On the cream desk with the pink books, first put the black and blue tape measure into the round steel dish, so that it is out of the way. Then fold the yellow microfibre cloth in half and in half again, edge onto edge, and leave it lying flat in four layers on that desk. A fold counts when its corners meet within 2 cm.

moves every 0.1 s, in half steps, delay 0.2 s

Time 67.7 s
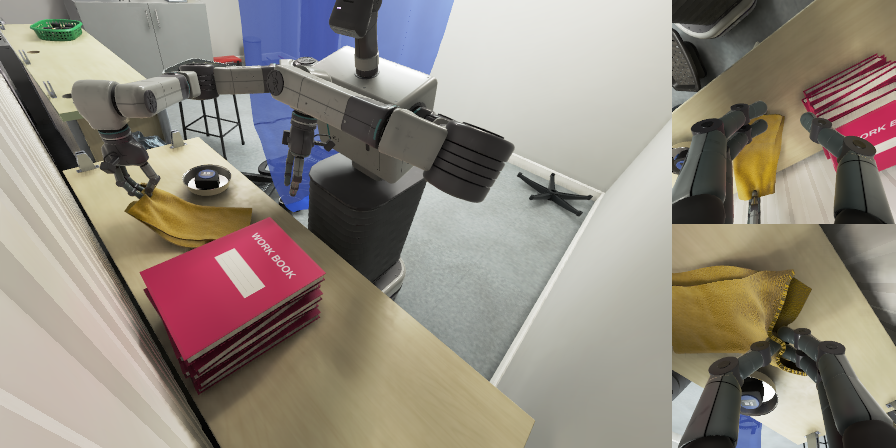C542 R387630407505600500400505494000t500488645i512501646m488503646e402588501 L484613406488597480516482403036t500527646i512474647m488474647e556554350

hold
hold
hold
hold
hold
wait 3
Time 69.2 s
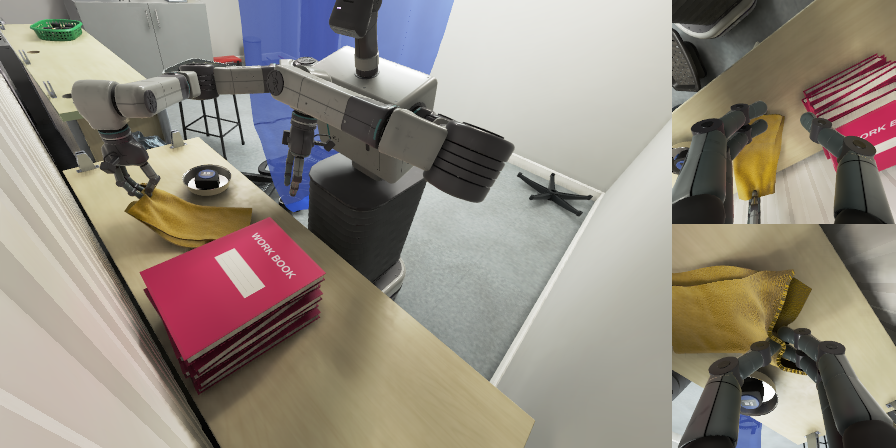C542 R387630407505600500400505494000t500488645i512501646m488503646e402588501 L484613406488597480516482403036t500527646i512474647m488474647e556554350

hold
hold
hold
hold
hold
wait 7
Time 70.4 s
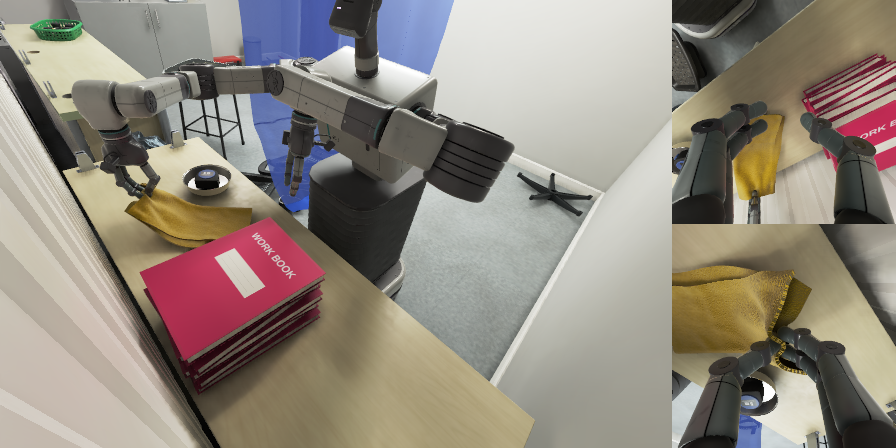C542 R387630407505600500400505494000t500488645i512501646m488503646e402588501 L484613406488597480516482403036t500527646i512474647m488474647e556554350

hold
hold
hold
hold
hold
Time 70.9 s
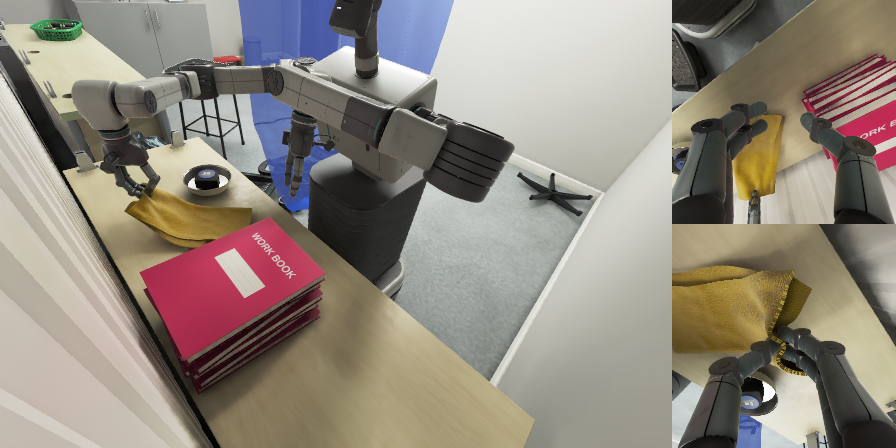C542 R387630407505600500400505494000t500488645i512501646m488503646e402588501 L484613406488597480516482403036t500527646i512474647m488474647e556554350

hold
hold
hold
hold
hold
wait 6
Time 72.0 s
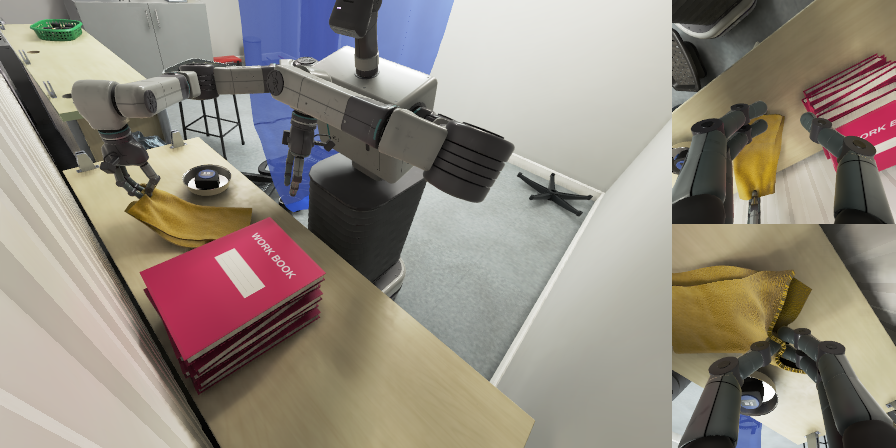C542 R387630407505600500400505494000t500488645i512501646m488503646e402588501 L484613406488597480516482403036t500527646i512474647m488474647e556554350

hold
hold
hold
hold
hold
hold
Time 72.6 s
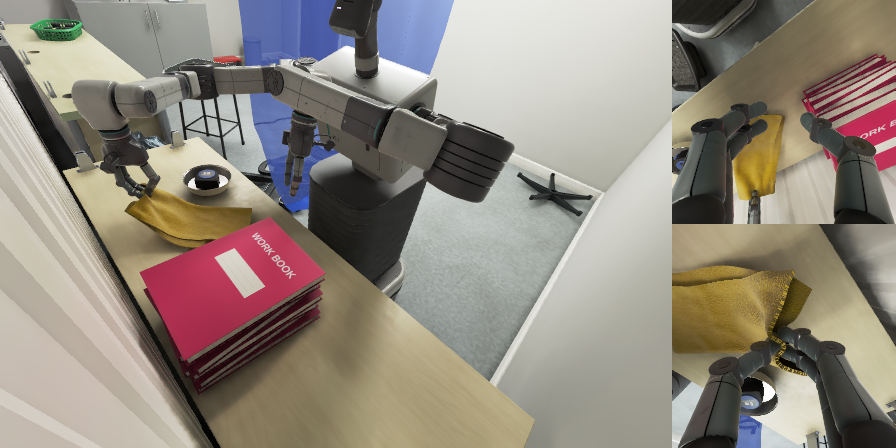C542 R387630407505600500400505494000t500488645i512501646m488503646e402588501 L484613406488597480516482403036t500527646i512474647m488474647e556554350

hold
hold
hold
hold
hold
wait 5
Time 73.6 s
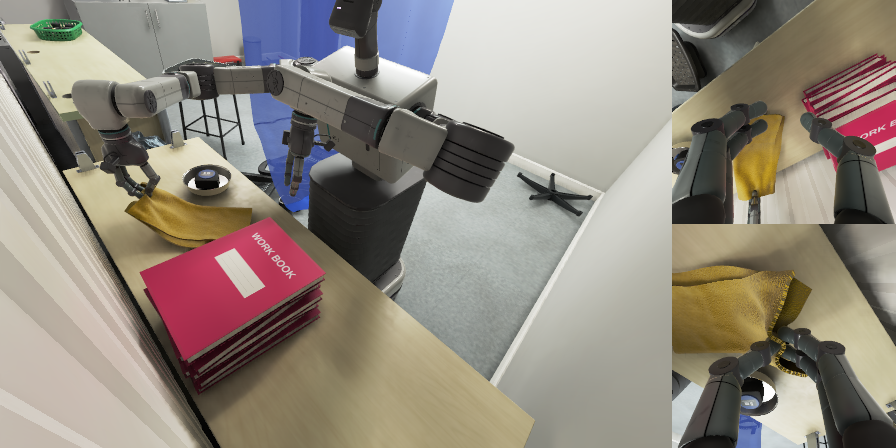C542 R387630407505600500400505494000t500488645i512501646m488502646e402588501 L484613406488597480516482403036t500527646i512474647m488474647e556554350

hold
hold
hold
hold
hold
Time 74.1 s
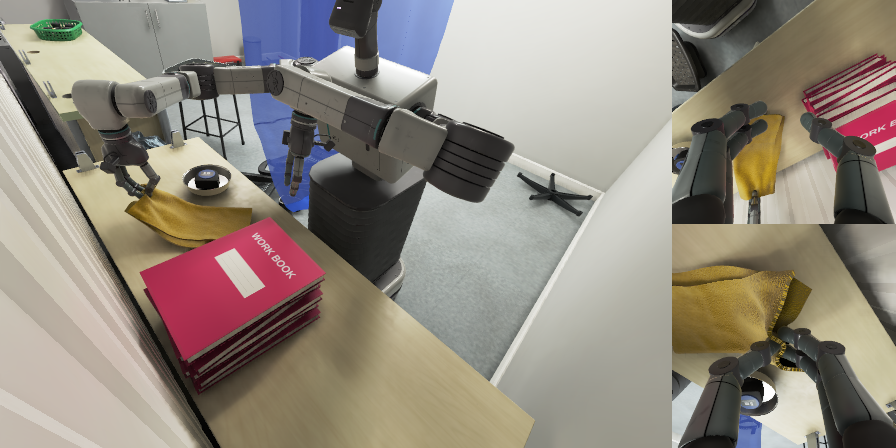C542 R387630407505600500400505494000t500488645i512501646m488502646e402588501 L484613406488597480516482403036t500527646i512474647m488474647e556554350

hold
hold
hold
hold
hold
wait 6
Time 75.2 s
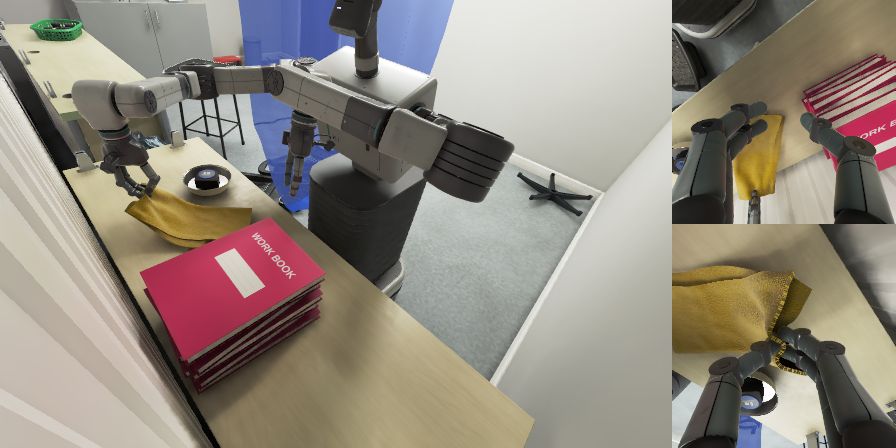C542 R387630407505600500400505494000t500488645i512501646m488502646e402588501 L484613406488597480516482403036t500527646i512474647m488474647e556554350

hold
hold
hold
hold
hold
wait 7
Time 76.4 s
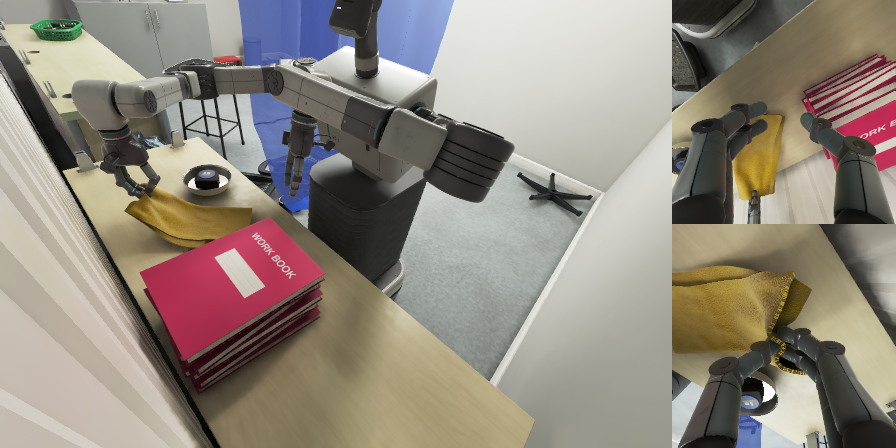C542 R387630407505600500400505494000t500488645i512501646m488502646e402588501 L484613406488597480516482403036t500527646i512474647m488474647e556554350

hold
hold
hold
hold
hold
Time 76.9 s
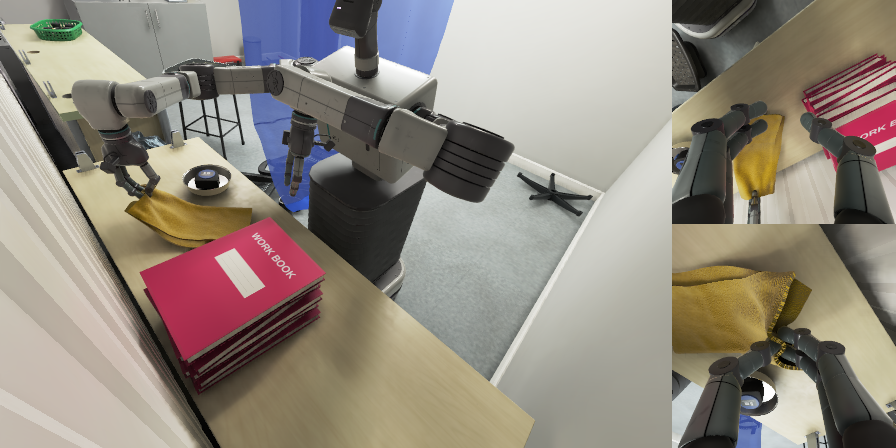C542 R387630407505600500400505494000t500488645i512501646m488502646e402588501 L484613406488597480516482403036t500527646i512474647m488474647e556554350

hold
hold
hold
hold
hold
hold
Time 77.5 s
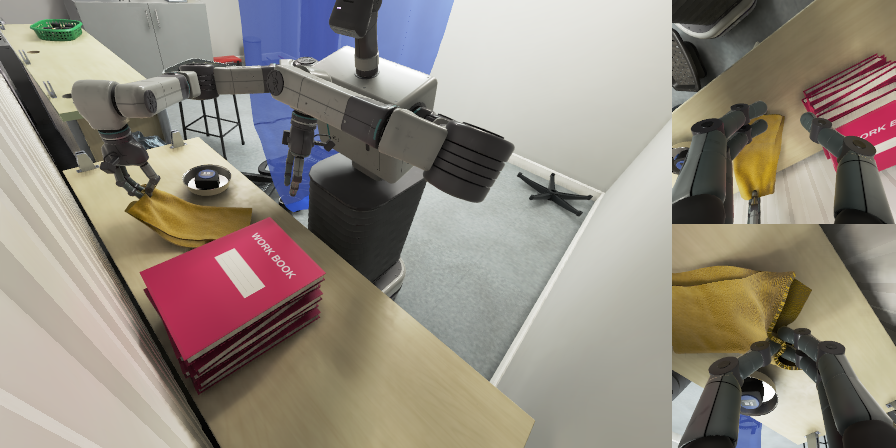C542 R387630407505600500400505494000t500488645i512501646m488502646e402588501 L484613406488597480516482403036t500527646i512474647m488474647e556554350

hold
R527490502501500498500
R552486502500498494500m500481489
R573480502500496494500
R581480503501496492500
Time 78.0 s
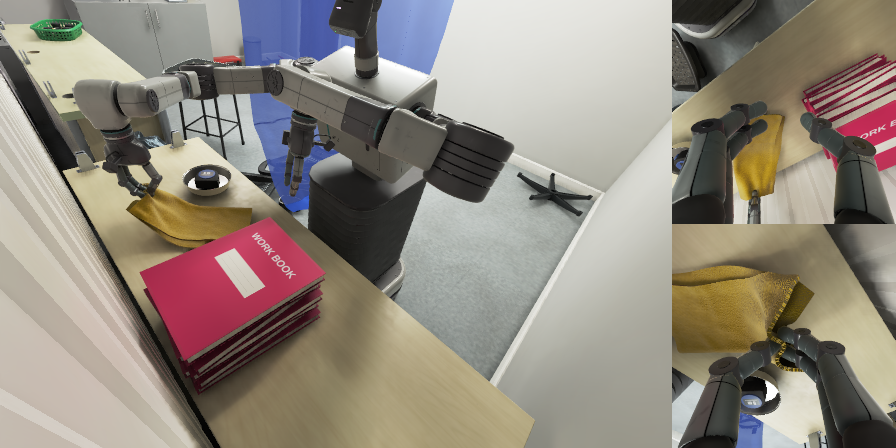C542 R392629407507600500400507493000t500488645i512501646m488502646e402588502 L484613406488597480516482403036t500527646i512474647m488474647e556554350

R585482502501498492500
R585490502501498492500
R580500505e502504494
R578510506501498496500e502506494
R575518507
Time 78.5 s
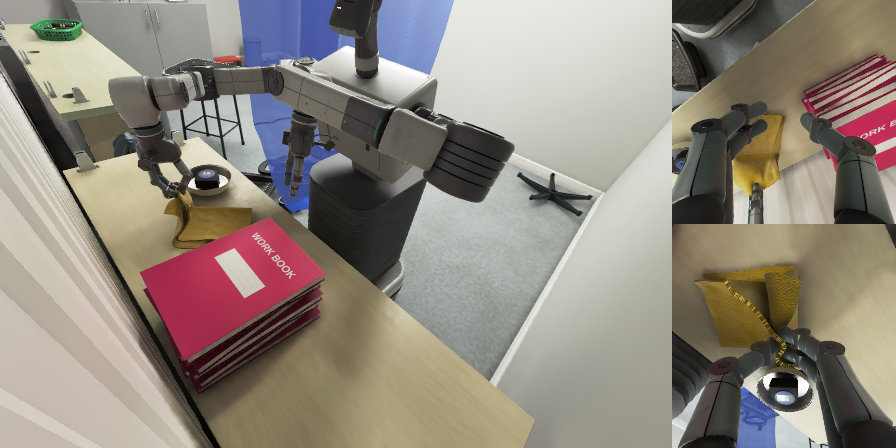C542 R413627408512599501401512491000t500488645i512501646m488502646e402590502 L484613406488597480516482403036t500527646i512474647m488474647e556554350

R572526506
R565532506
R557534506
R549534505
R536530505
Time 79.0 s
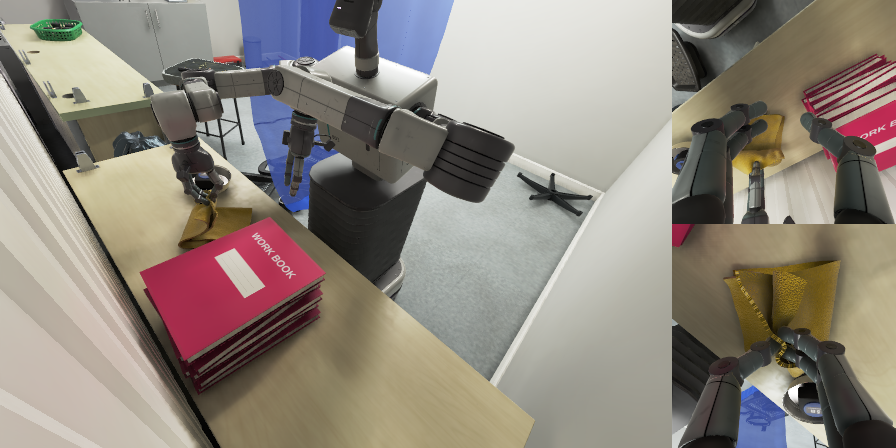C542 R430634409513599501401513490000t500488645i512501646m488502646e403594502 L484613406488597480516482403036t500527646i512474647m488474647e556554350

R530532503
R528534505
R526536504
R524534504
R522534503
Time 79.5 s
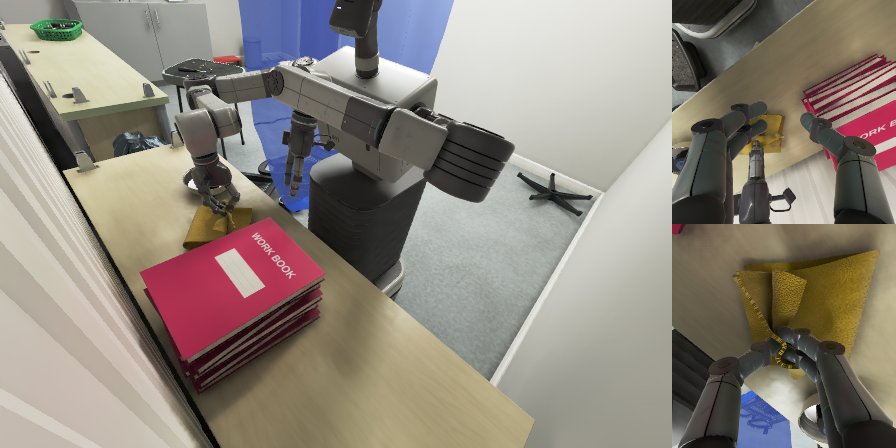C542 R438644410514599502401514490000t500489645i512501646m488502646e404598501 L484613406488597480516482403036t500527646i512474647m488474647e556554350

R520530504e503510497
R514518502
R506504502t500528484
hold
hold
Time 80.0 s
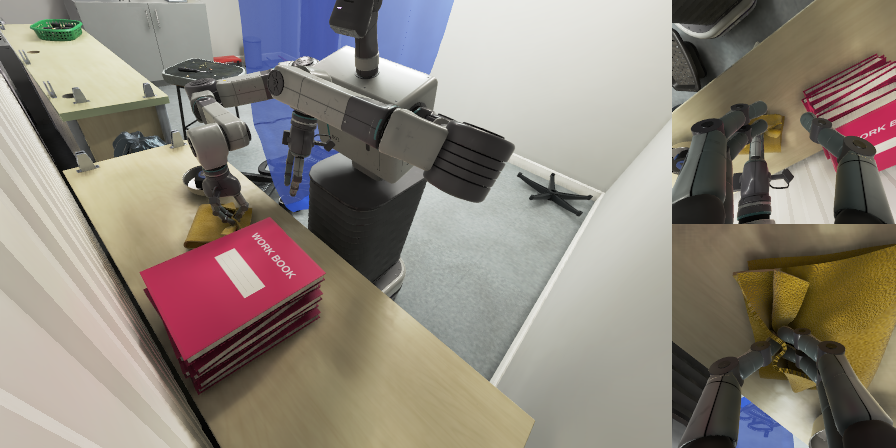C542 R442650410513599501401513490000t500489645i512501646m488502646e404601501 L484613406488597480516482403036t500527646i512474647m488474647e556554350

hold
hold
hold
R499500502
hold
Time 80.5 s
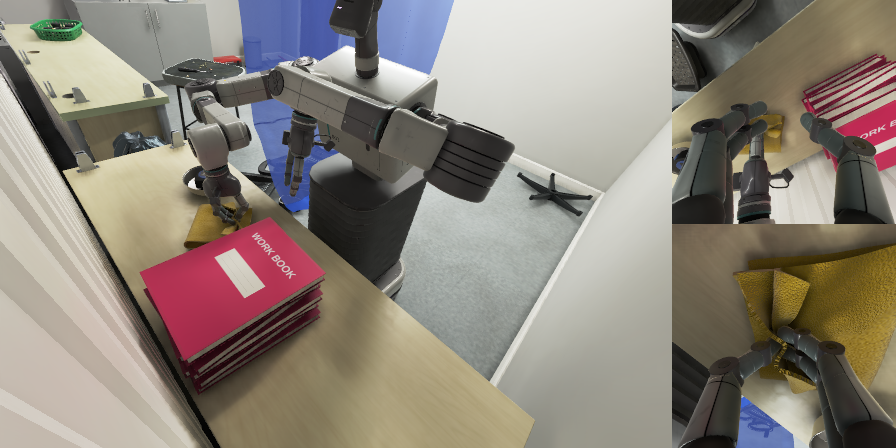C542 R442650410514599501401514490000t500489645i512501646m488502646e404601501 L484613406488597480516482403036t500527646i512474647m488474647e556554350

hold
R502498501
hold
hold
hold
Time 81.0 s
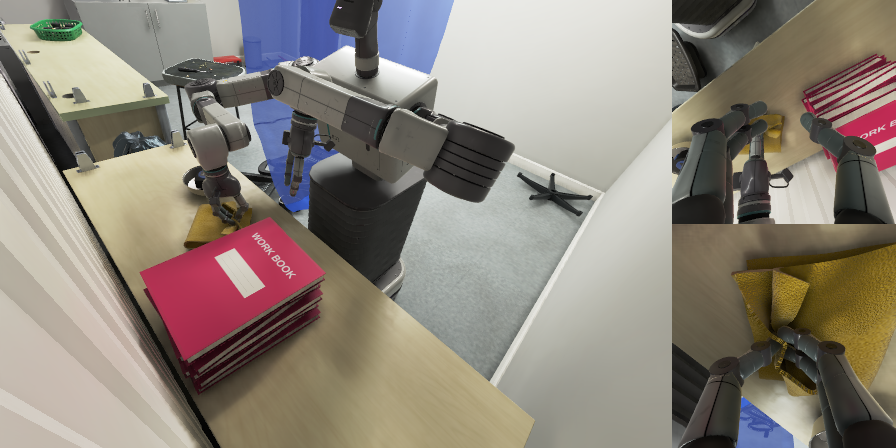C542 R442650410514599501401514490000t500489645i512501646m488502646e404601501 L484613406488597480516482403036t500527646i512474647m488474647e556554350

hold
hold
hold
hold
hold
hold
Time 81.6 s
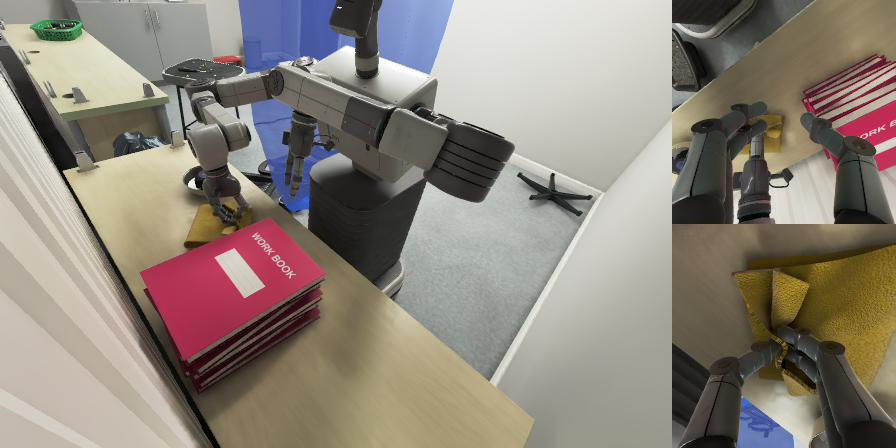C542 R442650410514599501401514490000t500489645i512501646m488502646e404601501 L484613406488597480516482403036t500527646i512474647m488474647e556554350

hold
hold
hold
hold
hold
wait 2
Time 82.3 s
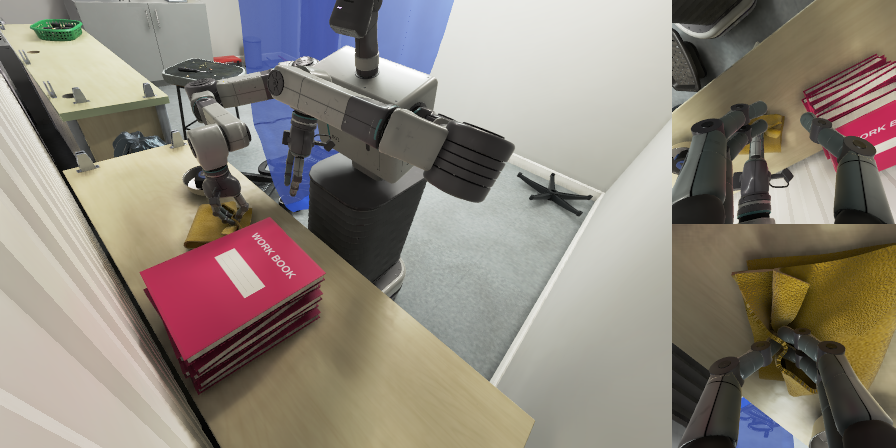C542 R442650410514599501401514490000t500489645i512501646m488502646e404601501 L484613406488597480516482403036t500527646i512474647m488474647e556554350

hold
hold
hold
hold
hold
hold
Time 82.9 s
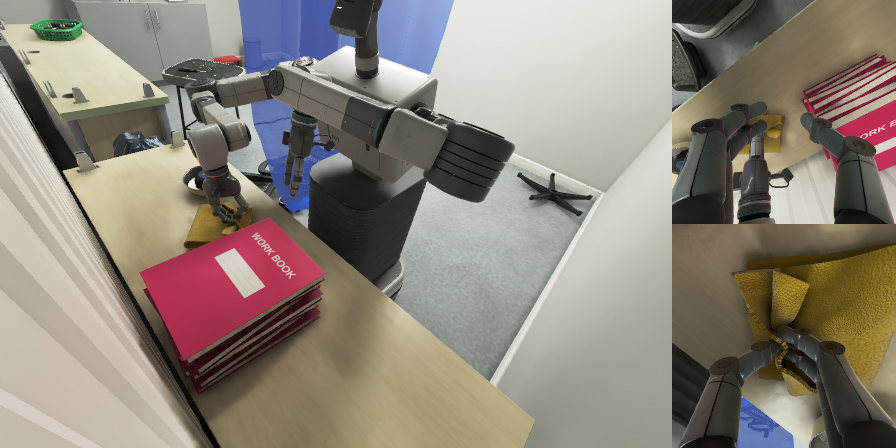C542 R442650410514599501401514490000t500489645i512501646m488502646e404601501 L484613406488597480516482403036t500527646i512474647m488474647e556554350

hold
hold
hold
hold
hold
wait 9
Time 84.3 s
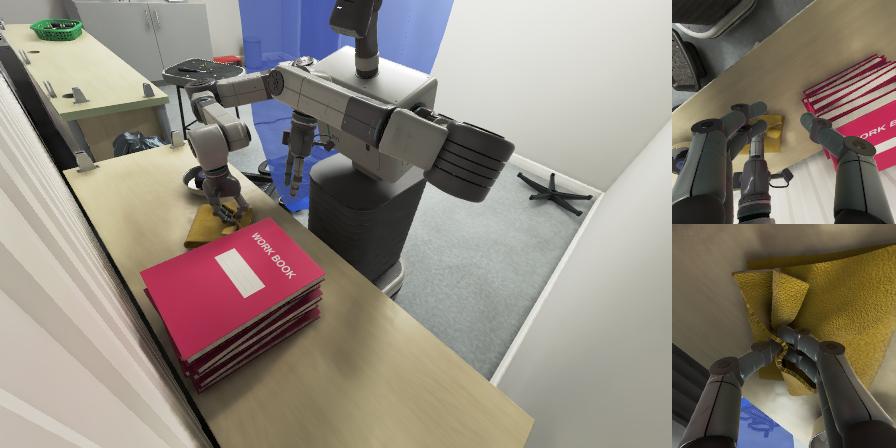C542 R442650410514599501401514490000t500489645i512501646m488502646e404601501 L484613406488597480516482403036t500527646i512474647m488474647e556554350

hold
hold
hold
hold
hold
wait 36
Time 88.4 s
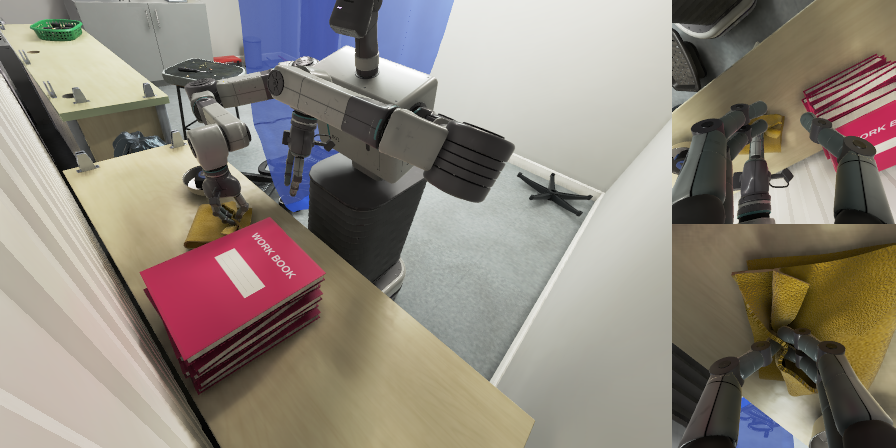C542 R442650410514599501401514490000t500489645i512501646m488502646e404601501 L484613406488597480516482403036t500527646i512474647m488474647e556554350

hold
R504498501
R506498502499500502500i500480488
R506498502t500519489i500488492m500489493
Rt500503497i500505498m500505499
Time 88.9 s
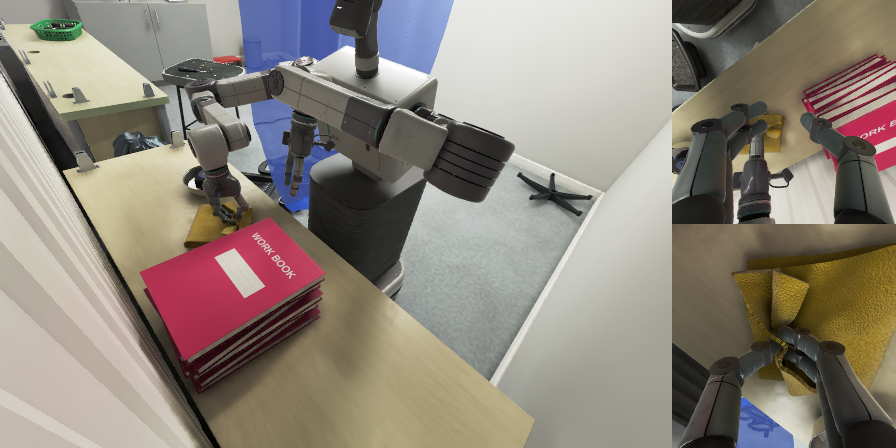C542 R442650410513599501401514490000t500489645i512501646m488502646e404601501 L484613406488597480516482403036t500527646i512474647m488474647e556554350

Rt500491500i500517500m500516501
Rt500489501i500519501m500517501
Rt500487502i500518502m500517502
R502496501t500495501i500513501m500513501
Rt500499500i500505500
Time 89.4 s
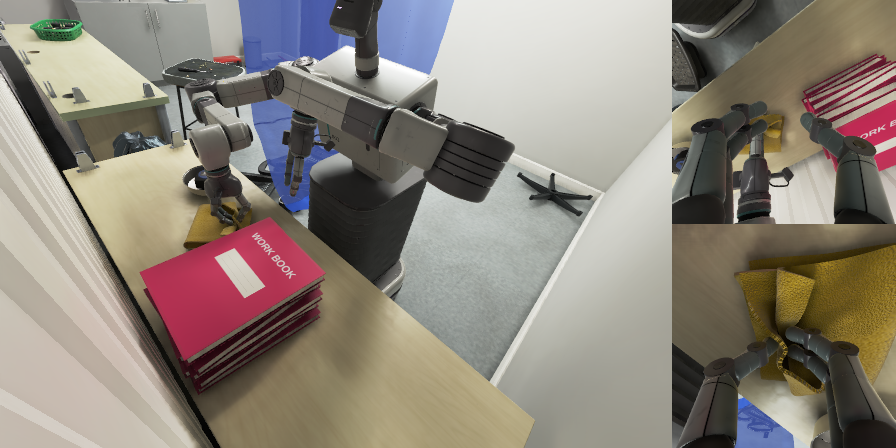C542 R442650410513599501401513490013t500483645i512513646m488513646e404601501 L484613406488597480516482403036t500527646i512474647m488474647e556554350

R502498501i500499500m500506500
R504498501t500503499m500498500
R506498502t500508497i500493498m500492498
R508498502t500513495i500490497m500488497
R511498504t500512496i500490497m500489497
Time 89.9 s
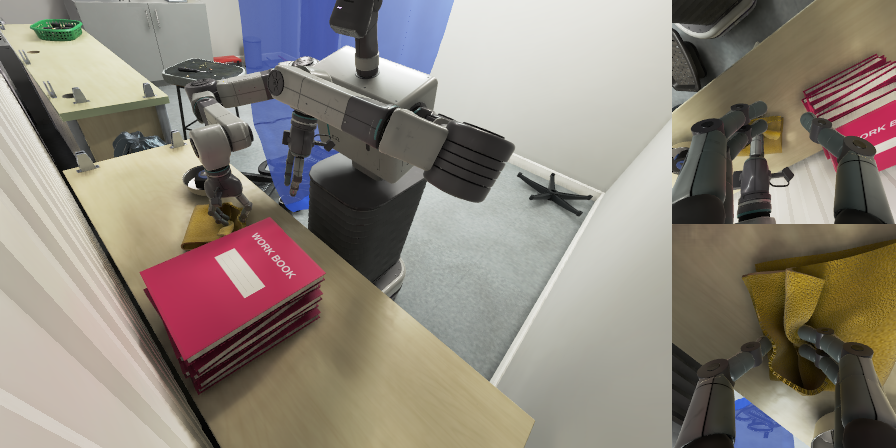C542 R443650410513599501401513490026t500480645i512522647m488523646e404601501 L484613406488597480516482403036t500527646i512474647m488474647e556554350

R514498502t500504499i500496499m500495499
R516496503t500492503i500504502m500504502
R522492503t500486504i500509502m500510503
R530488503t500489503i500506502m500508502
R532482504t500490502i500508501m500511502
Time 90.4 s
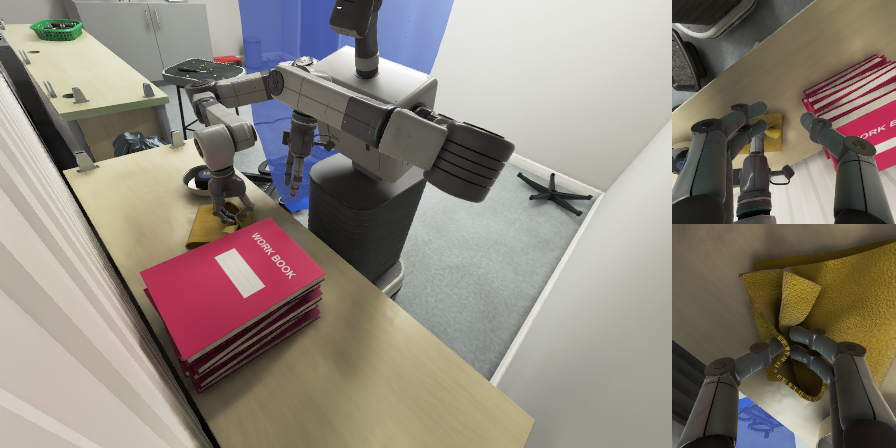C542 R446650411513599501401513490013t500486643i512516645m488515645e405601500 L484613406488597480516482403036t500527646i512474647m488474647e556554350

R526476504m500508501
R510468501m500504500
R497464501501500498500t500498500
R494474500
R496488501
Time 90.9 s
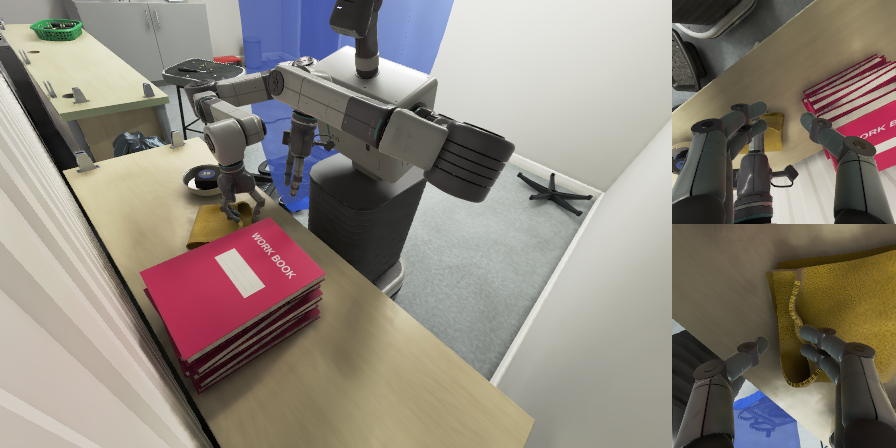C542 R451645411513599501401513490035t500474646i512526647m488527647e405599498 L484613406488597480516482403036t500527646i512474647m488474647e556554350

hold
hold
hold
hold
R496474507t500505500i500495500m500495500
R486456512499500502500t500511500i500489500m500489500
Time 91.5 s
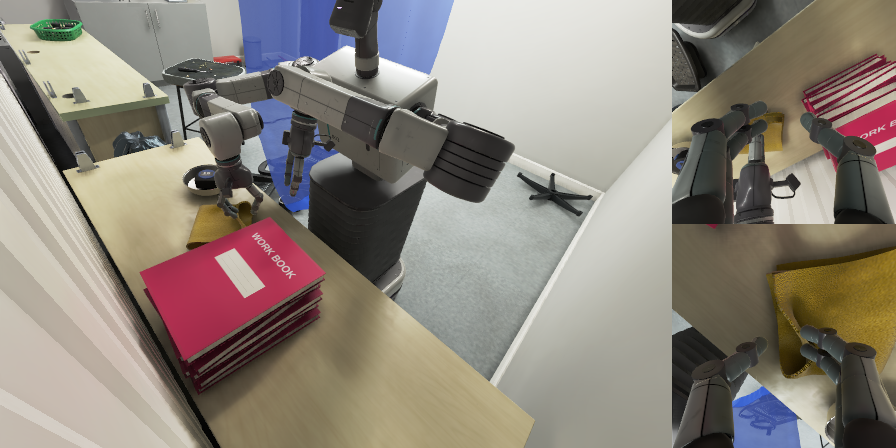C542 R450643411514599501401514490036t500473646i512526647m488526647e405599498 L484613406488597480516482403036t500527646i512474647m488474647e556554350

R461462517498500506500t500506500i500495500m500495500 L501496503
R439484520499500508500t500508497i500494498m500494498
R423502524499500510500t500502500i500498500m500498500e490488539
R426514520499500508500t500503500i500496500m500496500
R448530517500500506500i500497501m500497501
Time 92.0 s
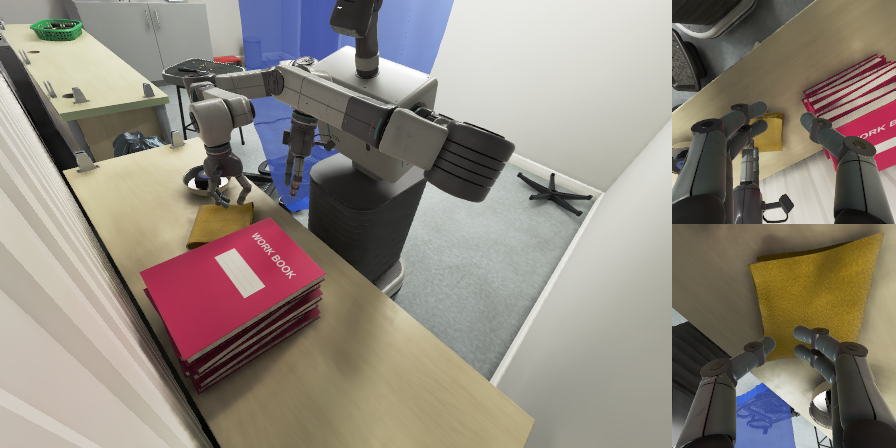C542 R438637415508600501401508490017t500483644i512517646m488517646e402595505 L484613406488597480516482403036t500527646i512474647m488474647e556554350

R472544514t500504499i500497499m500497499
R498550512t500513495i500490497m500490497
R515544511499500502500t500501500i500498500m500498500
R530528512t500505499i500495499m500495499
R541510515t500493503i500504502m500504502
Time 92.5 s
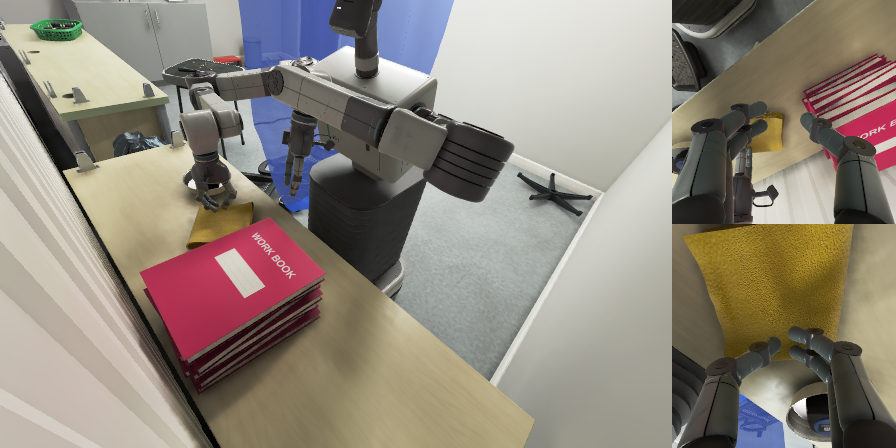C542 R432648418506600501401506490001t500492642i512510645m488510645e402599510 L484613406488597480516482403036t500527646i512474647m488474647e556554350

R548500515
R550498516
R546498515
R544500514i500501500e501500492
R532506510
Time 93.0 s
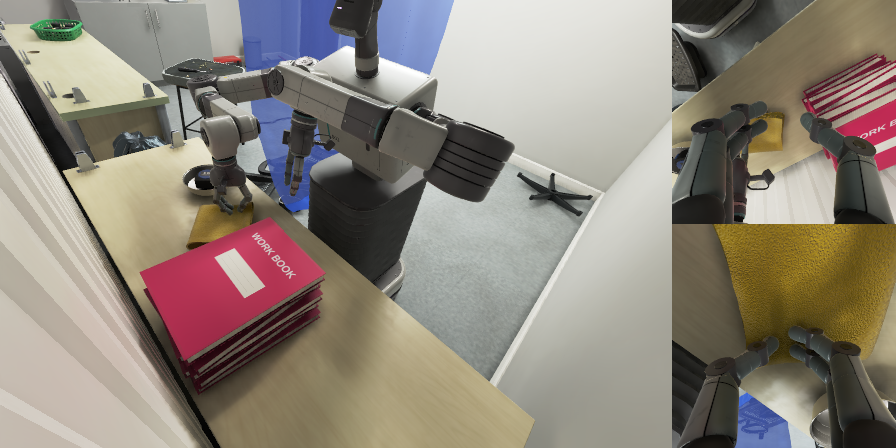C542 R443650422505600500401505490011t500485645i512513647m488514647e403601510 L484613406488597480516482403036t500527646i512474647m488474647e556554350

R519510506
R509508505
R503498503
R501480503
R502460501
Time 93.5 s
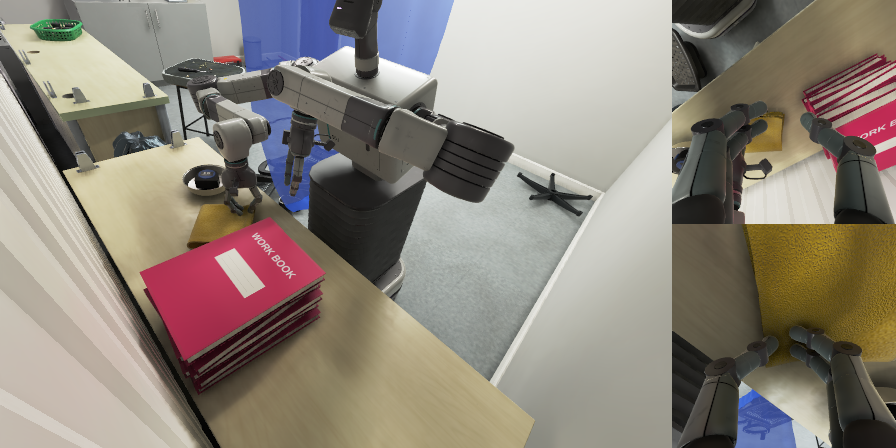C542 R447652424505600500401505490012t500485645i512514647m488514647e403601510 L484613406488597480516482403036t500527646i512474647m488474647e556554350

R502436492
R502422486
R503424478
R504438476
R504464482
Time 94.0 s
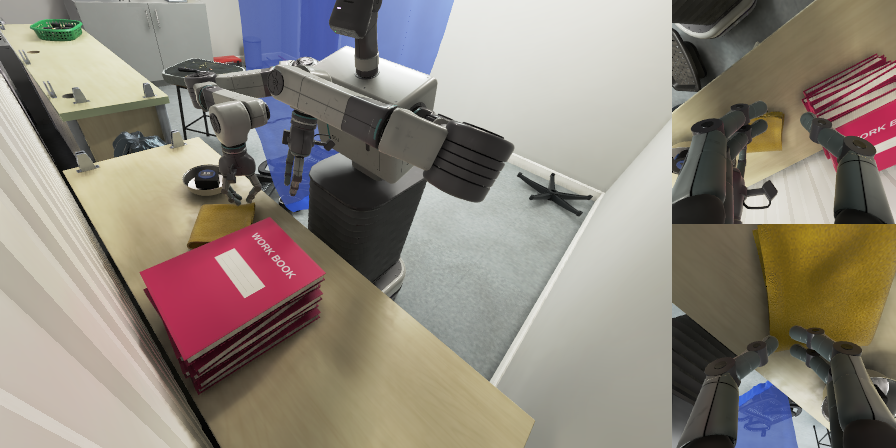C542 R448637421505600500401505490012t500485645i512514647m488514647e402596506 L484613406488597480516482403036t500527646i512474647m488474647e556554350

R502486494
hold
hold
R504502489499510504500 L518498502
R506506475498520506500 L535498501
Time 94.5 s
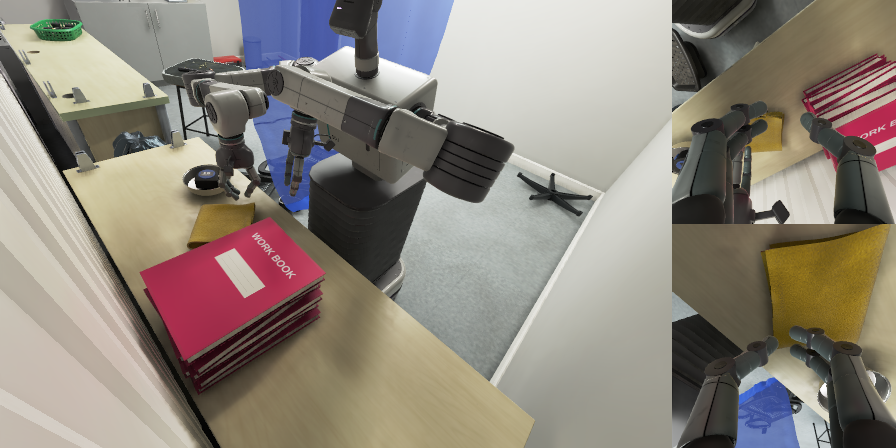C542 R448633419505600501401505490012t500485645i512514647m488514647e403594503 L484613406488597480516482403036t500527646i512474647m488474647e556554350

R508512461498528508500 L552498500
R508514454495534509500e512500457 L557496499
R511518451494538511500e515500454 L552496500
R510518451494538511500 L541498503
R509520452493536510500 L522498503
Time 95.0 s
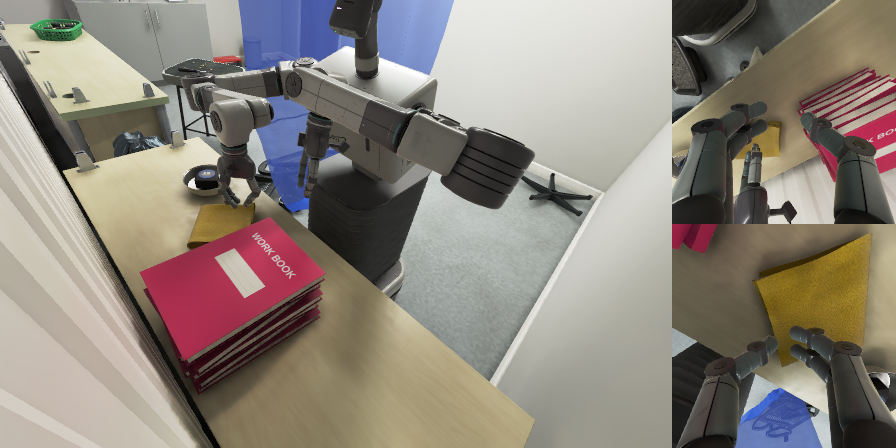C542 R449636409498600497401499516012t500485645i512514647m488514647e405594494 L496613406487597480516482403036t500527646i512474647m488474647e566555348

R508526456493532508500
R505536466494522504500
R504546476 L501498503
R502544488497504501500
R501532496
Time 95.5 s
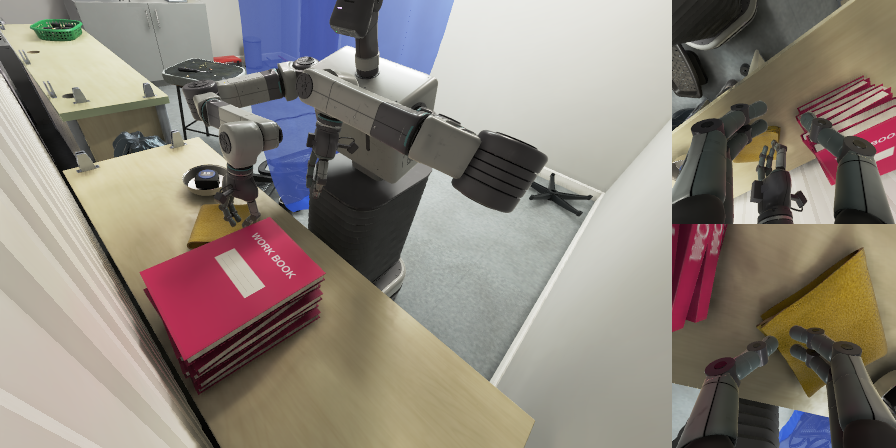C542 R450645398492600495408494538012t500485645i512514647m488514647e409598485 L499613406488597480516482403036t500527646i512474647m488474647e568555348

R502524501
R501522503
R499514502
R499500502
R501478503e497486497
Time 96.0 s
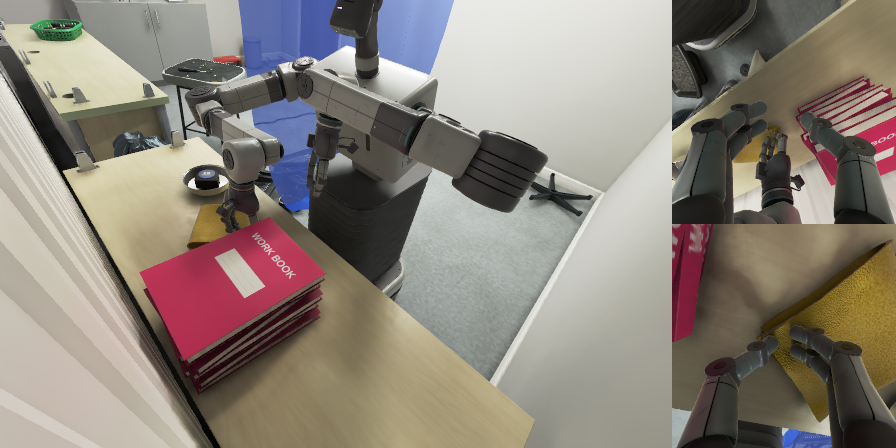C542 R451652397491599494408494539012t500485645i512514647m488514647e410602485 L499613406488597480516482403036t500527646i512474647m488474647e568555348

R501456503
R498432506500498500500
R496418513499494497500
R488410530497486497500
R481406546496480494500
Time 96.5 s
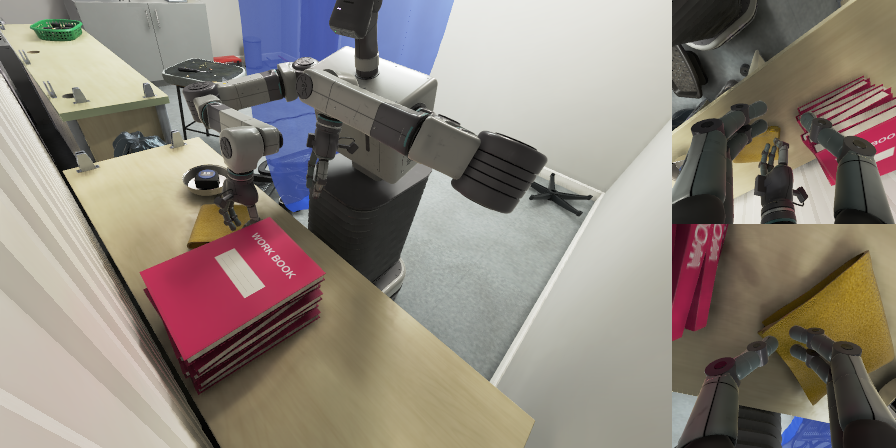C542 R450640398492599494407495537012t500485645i512514647m488514647e409596485 L499613406488597480516482403036t500527646i512474647m488474647e568555347

R475406557494474494500e474464561
R475406559494472494500
R479422552494476494500
R485440539496482494500
R491466522499490497500
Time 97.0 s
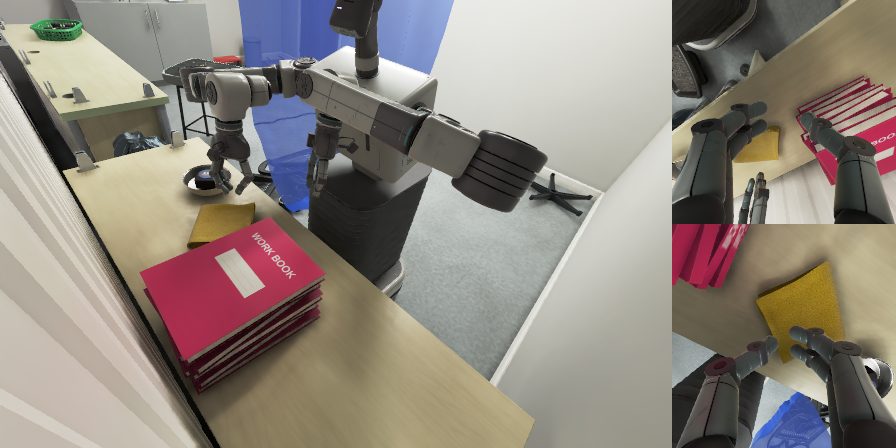C542 R445618411499599487402501517012t500485645i512514647m488514647e403588500 L499613406488597480516482403036t500527646i512474647m488474647e568555348

hold
hold
hold
Rt500497500i500503500m500503500
Rt500492500i500509500m500508500
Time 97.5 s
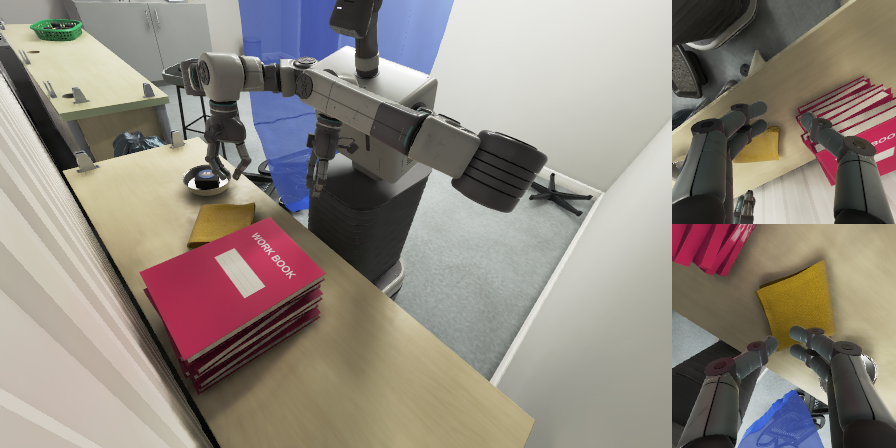C542 R443614413500599486401502513012t500485645i512514647m488514647e402587503 L499613406488597480516482403036t500527646i512474647m488474647e568555348

Rt500487500i500514500m500513500
Rt500483500i500517500m500517500
Rt500484500i500516500m500516500
hold
hold
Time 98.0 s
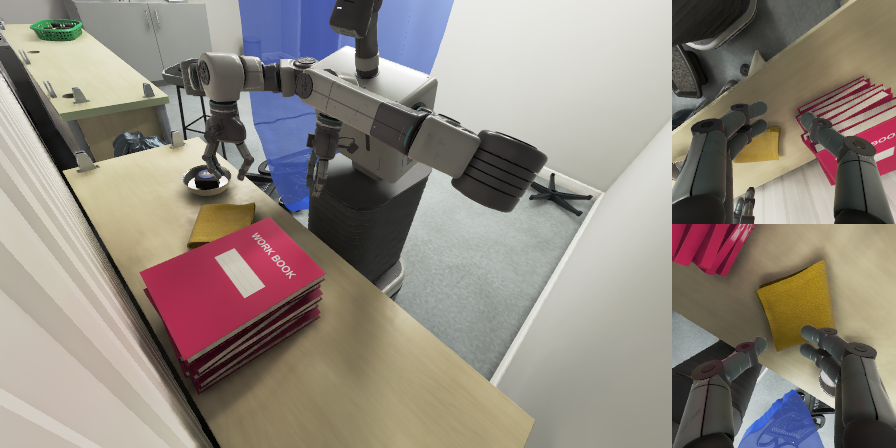C542 R443614413500599486401502513047t500467646i512531647m488531647e402587503 L499613406488597480516482403036t500527646i512474647m488474647e568555348

hold
hold
Rm500501500
hold
hold
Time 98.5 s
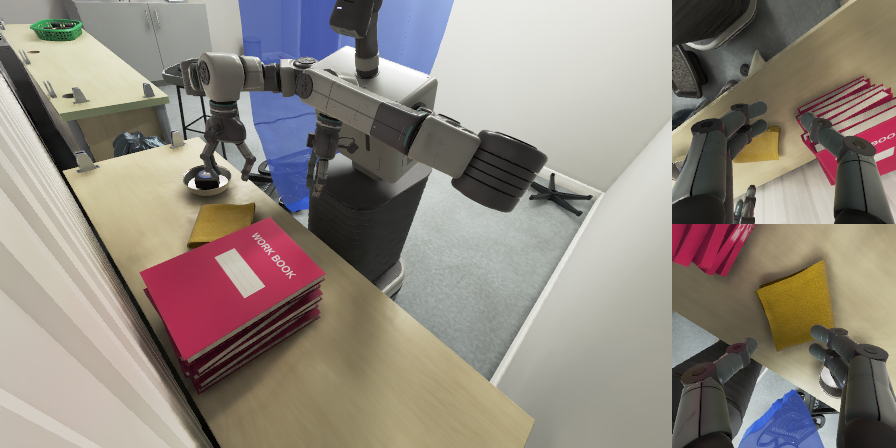C542 R443614413500599486401502513057t500462645i512537647m488536647e402587503 L499613406488597480516482403036t500527646i512474647m488474647e568555348

hold
hold
hold
hold
hold
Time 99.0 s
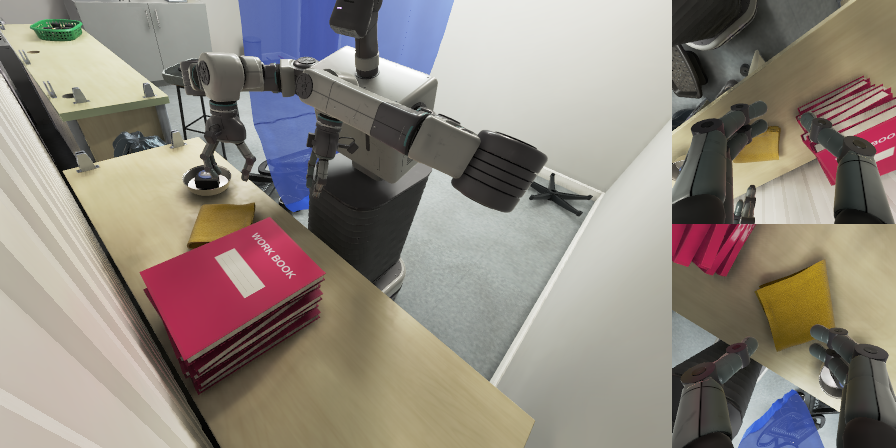C542 R443614413500599486401502513058t500462645i512537647m488537647e402587503 L499613406488597480516482403036t500527646i512474647m488474647e568555348

done
